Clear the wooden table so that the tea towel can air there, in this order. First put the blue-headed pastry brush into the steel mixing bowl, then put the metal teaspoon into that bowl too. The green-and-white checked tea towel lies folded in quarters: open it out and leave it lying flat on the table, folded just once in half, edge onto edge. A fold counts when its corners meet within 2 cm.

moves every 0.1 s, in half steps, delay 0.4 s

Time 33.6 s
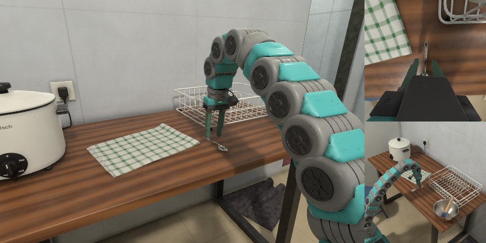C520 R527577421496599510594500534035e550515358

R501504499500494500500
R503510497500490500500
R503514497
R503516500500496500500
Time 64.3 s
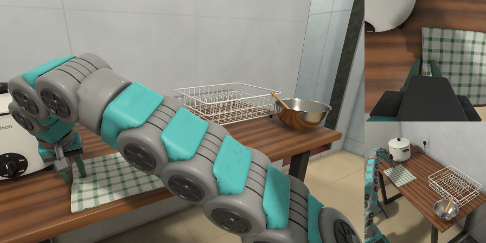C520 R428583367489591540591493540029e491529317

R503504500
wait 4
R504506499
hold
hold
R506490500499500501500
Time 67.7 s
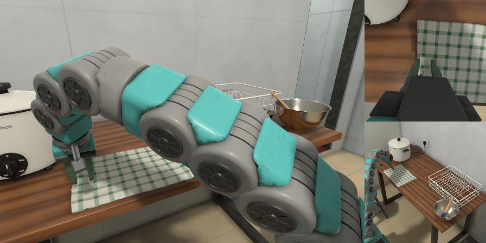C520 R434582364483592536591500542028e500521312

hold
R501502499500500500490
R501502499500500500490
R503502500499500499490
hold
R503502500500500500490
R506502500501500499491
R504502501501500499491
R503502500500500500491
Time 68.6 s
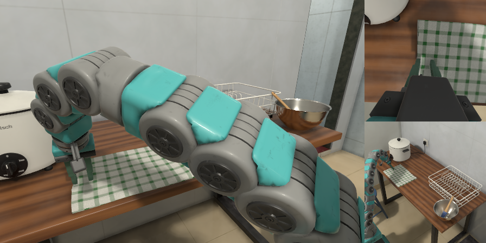C520 R434582364483592536591501542019e500521312

R504502501499500499494
R504502501499500499495
R504502501500500500495
R504502501501500499495
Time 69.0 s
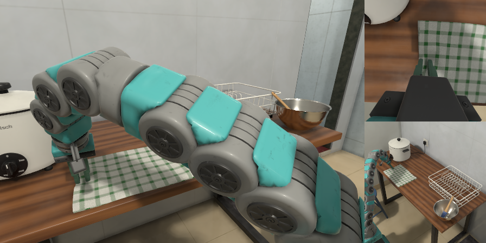C520 R434582364482592536591501542009e501521312

hold
hold
hold
hold
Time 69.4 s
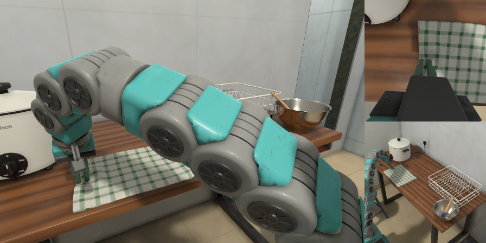C520 R434582364483592536590500543009e501521312

hold
hold
hold
hold
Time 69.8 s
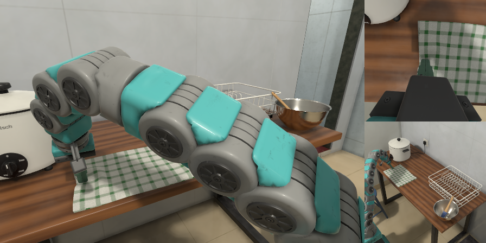C520 R434582364483592536590500543000e500521312

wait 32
R501498499500500500500
hold
hold
hold
R501498499
hold
hold
R503498500
R503498500500500500540
R503498500500500500540
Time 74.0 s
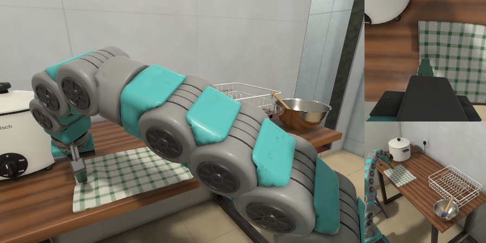C520 R434582364483592536590500543000e500521312

R503498500500500500540
R501498499500500500540
R501498499500500500539
hold
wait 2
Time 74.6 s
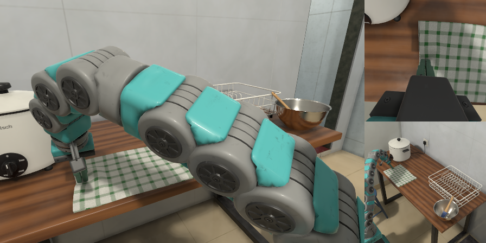C520 R434582364483592536590500543012e500521312

hold
hold
hold
hold
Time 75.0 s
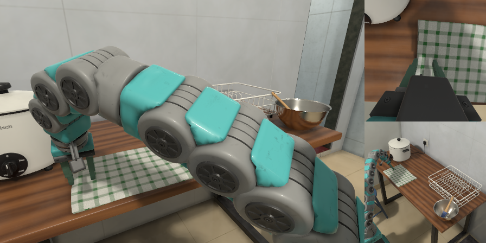C520 R434582364483592536590500543042e500521312

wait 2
R503498500
hold
R503498500
hold
R503498500
hold
R503500500
R503504500500500503500
R501506499
R501506499
hold
R501506501
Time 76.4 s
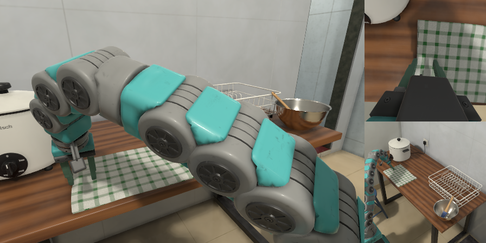C520 R434582364483592536590500543042e501521311

hold
hold
hold
R511500497
R518496496
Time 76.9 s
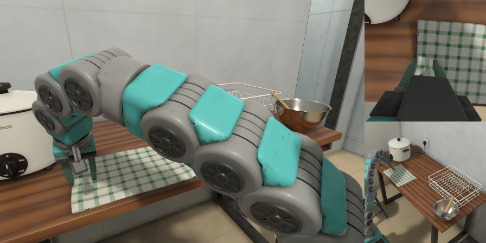C520 R434583364482591536590501543042e501521311

R516500496
R508506497
R506506497
hold
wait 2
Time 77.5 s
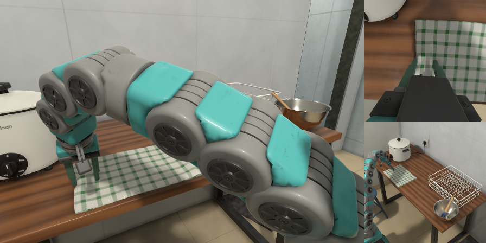C520 R436583363482591536590501543042e503519309

R504506499
hold
R503508500
hold
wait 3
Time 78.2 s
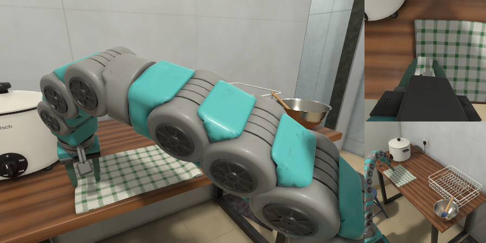C520 R437583363481591537590501543042e504519309

R503486500
R507474496
R520478477496498496500
R531488458492496494500
R530496456492496494500
R524498465493498496500
R514500480
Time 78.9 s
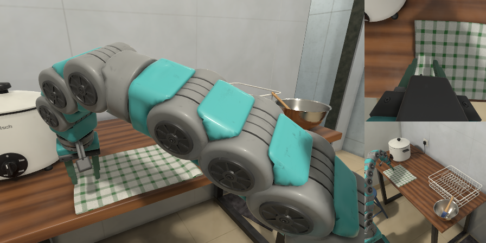C520 R438579361483592535590500543042e505518309

hold
hold
R503500500
hold
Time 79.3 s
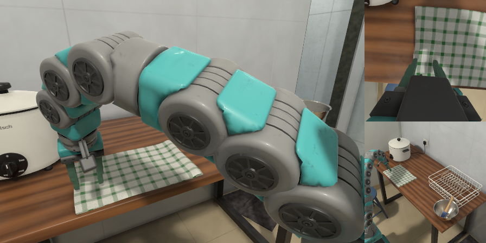C520 R443579354484594530589500545042e508515305

hold
R504508499
R508518497
R507518496
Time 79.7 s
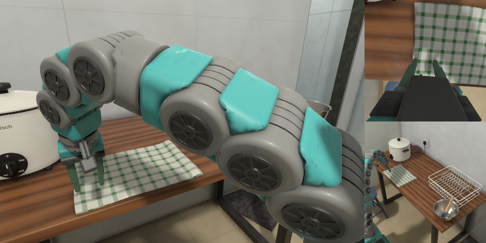C520 R443579354485594530589500545042e508515305

R501510499
R500506500
hold
hold
hold
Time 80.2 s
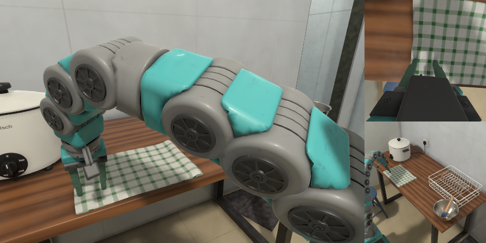C520 R444583354485594530589500545042e509515304

hold
R501506499
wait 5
R501508501500498497490
R501508501500498497490
R501506499500500500490
R503508500500500500490
R504508501500500497490
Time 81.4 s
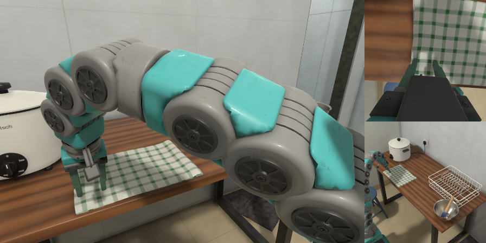C520 R444583354484594530589500545042e508516304

R504506501500500497490
R504506501500500497490
R504508501500500497490
R504508501500500497490
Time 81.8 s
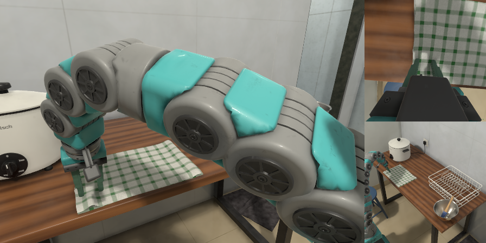C520 R444583353484594530589501545031e509515303

R504506501500500497491
R504508501500500497493
R503508503499500499493
R503508503499500499494
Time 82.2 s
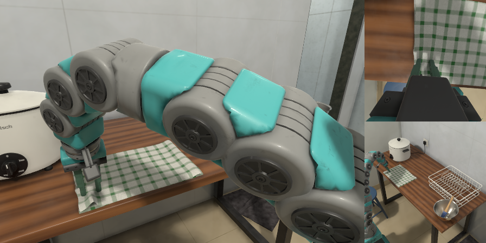C520 R444583353484594530589500545014e509515303

R503508503501500499495
hold
hold
hold
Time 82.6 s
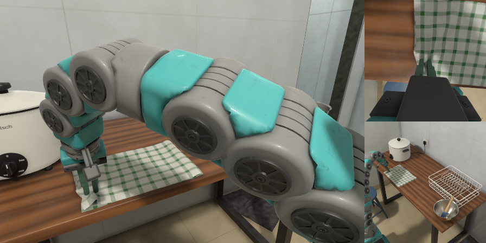C520 R444583353484594530589501545004e509515304

hold
hold
hold
hold
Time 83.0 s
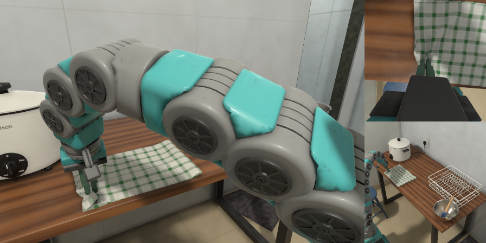C520 R444583353484594531589500546002e509516303

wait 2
R499488499
R494476497
R483478491501500501500
R473486484506500503500
R468494482506500503500
R466496483507500504500
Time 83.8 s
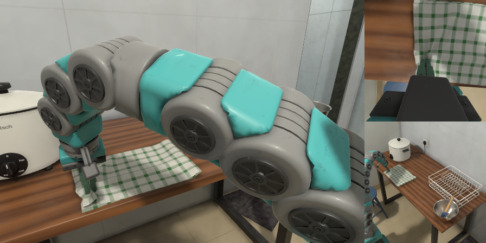C520 R443580353485594530589499545002e508515304

R470502484
R479506487504500504500
R489504494
hold
